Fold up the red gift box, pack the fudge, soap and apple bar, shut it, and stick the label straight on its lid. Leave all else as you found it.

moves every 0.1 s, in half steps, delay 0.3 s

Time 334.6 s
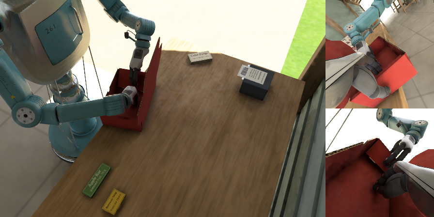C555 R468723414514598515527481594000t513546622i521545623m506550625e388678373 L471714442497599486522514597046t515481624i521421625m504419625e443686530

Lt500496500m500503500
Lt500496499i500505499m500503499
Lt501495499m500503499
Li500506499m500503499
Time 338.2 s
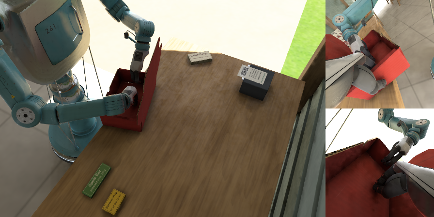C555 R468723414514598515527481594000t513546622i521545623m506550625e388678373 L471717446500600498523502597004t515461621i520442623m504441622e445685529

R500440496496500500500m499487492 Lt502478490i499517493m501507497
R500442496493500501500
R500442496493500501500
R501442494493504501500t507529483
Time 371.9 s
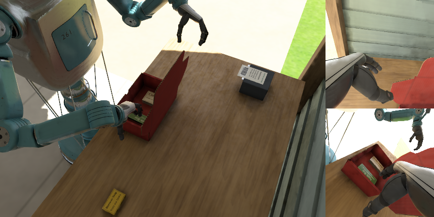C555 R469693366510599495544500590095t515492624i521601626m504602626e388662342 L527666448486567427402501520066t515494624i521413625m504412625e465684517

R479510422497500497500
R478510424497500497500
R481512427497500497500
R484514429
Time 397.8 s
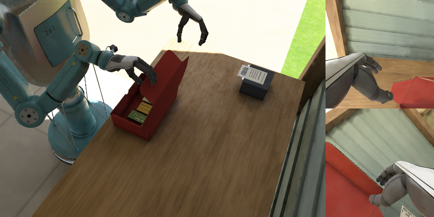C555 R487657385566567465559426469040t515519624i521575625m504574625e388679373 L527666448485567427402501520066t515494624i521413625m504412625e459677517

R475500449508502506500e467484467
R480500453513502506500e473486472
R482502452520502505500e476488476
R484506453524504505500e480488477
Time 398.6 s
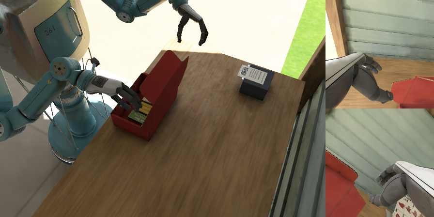C555 R476657361559578477565438457040t515519624i521575625m504574625e374672357 L527666448485567427402501520066t515494624i521413625m504412625e459677517

R495510473535504505500
R496510480533502504500
R498510486531500503500
R500510491532498502500
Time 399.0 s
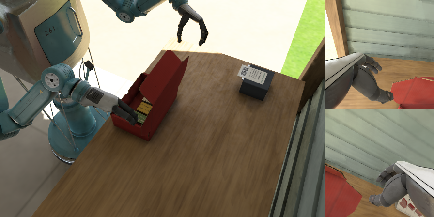C555 R473659353554584497567455441040t515519624i521575625m504574625e371670354 L527666448485567427402501520066t515494624i521413625m504412625e459677517

R501512494530498501500
R503514493529496500500
R505516494529496498500
R507518494529496498500
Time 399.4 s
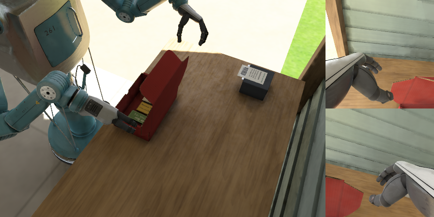C555 R472661351552584518568473432040t515519624i521575625m504574625e371670353 L527666448485567427402501520066t515494624i521413625m504412625e459677517

R511520496530496496500
R511520494530494496500
R510518493528494495500
R507510494517498497500
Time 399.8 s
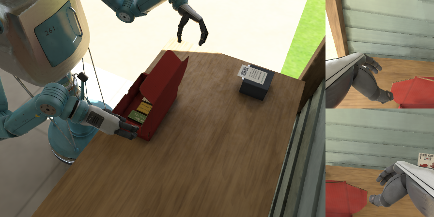C555 R474664350551577538570488429040t515519624i521575625m504574625e371671354 L527666448485567427402501520066t515494624i521413625m504412625e459677517

hold
hold
R498500499500500500500
hold
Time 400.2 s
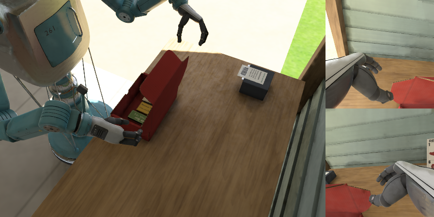C555 R476667350551567553572500431040t515519624i521575625m504574625e371672355 L527666448485567427402501520066t515494624i521413625m504412625e459677517

hold
R507510508 L496512485t500497500i500502500m500503500
R517520516 L492524470t500492500i500508500m500508500
R519526520 L490528465t500488500i500512500m500512500
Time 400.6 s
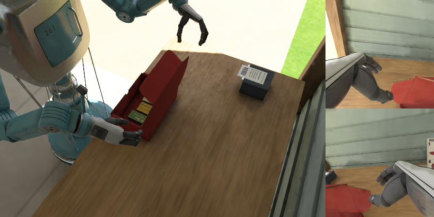C555 R475667350552567554572500431040t515519624i521575625m504574625e371672356 L527666448485567427402501520066t515494624i521413625m504412625e459677517

R518524519 L491528467t500499500i500503500m500504500
R518524519 L491528467t500495500i500502500m500501500
R518524519 L491530467t500500499i500503500m500502500
R518524519 L495530469t500496500i500505500m500505500e494504495
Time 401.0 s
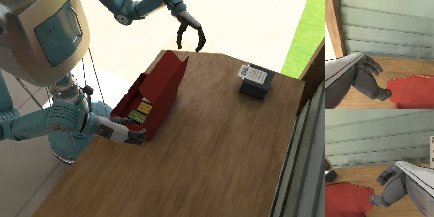C555 R479672353551567554572500431040t515519624i521575625m504574625e373673358 L525670442485567427402501520049t515486625i521422626m504421625e457679514

R517522516 L496528470t500496500e499500506
R510514511 L499518484t500494500i500504500m500501500e501498507
Lt500499500i500501500m500501500
L500500500t500498500i500502500m500502500
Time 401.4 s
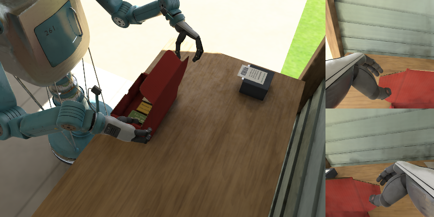C555 R483677357552567554572500431040t515519624i521575625m504574625e375676361 L524677435485567427402500520045t515484624i521425626m504424625e455680512

Lt500501500i500499500m500501500
Rt500503500i500498500m500498500 L500500500t500498500i500503500m500503500
R502500501t500505500i500496500m500496500 Lt500495500i500506500m500505500
Ri500496500m500496500 L498500499
R501498503t500504500i500496500m500496500 L499500497t500496500i500506500m500505500
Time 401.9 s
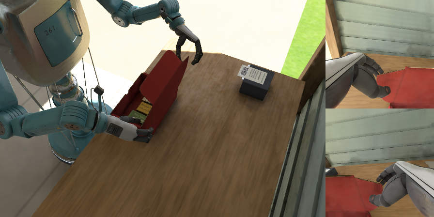C555 R483678358552567554572500431040t515520624i521575625m504574625e375676362 L523678433485567427402501520039t515481624i521427626m504426625e455680512

Rt500504500i500496500m500496500 Lt500496500i500506500m500505500
Rt500504500i500496500m500496500 L498500499t500496500i500506500m500505500
Rt500504500i500496500m500496500 Lt500496500i500506500m500505500
Rt500504500i500496500m500496500 Lt500496500i500506500m500505500
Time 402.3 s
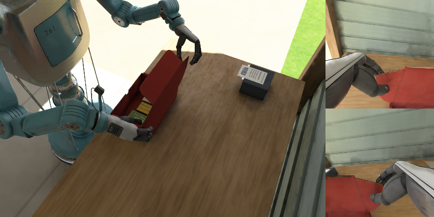C555 R484678358552567553572500431030t515525624i521570625m504570625e375676362 L523678433485567427402501520028t515476624i521434626m504432625e455680512

Rt500504500i500496500m500496500 Lt500495500i500506500m500505500
Rt500504500i500496500m500496500 Li500506500m500505500
Rt500504500i500496500m500496500 Lt499495500i500507500m500505500
Rt500504500i500496500m500496500 Lt499495500i500506500m500505500
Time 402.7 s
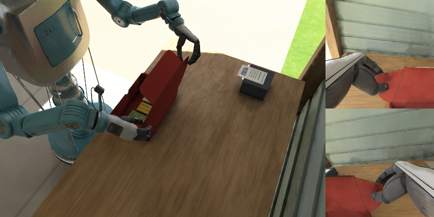C555 R484678359552567553572500431021t515529624i521565625m504565625e376676362 L523678433485567427402501520017t516471624i521441626m505438625e455680512

Rt500504500i500495500m500495500 Lt500495500m500505500
Rt500504500i500495500m500495500 Lt500495500m500505500
Rt500504500i500495500m500495500 Lm500504500
Rt500505500i500495500m500495500 Lt501492497i499507497m500502498
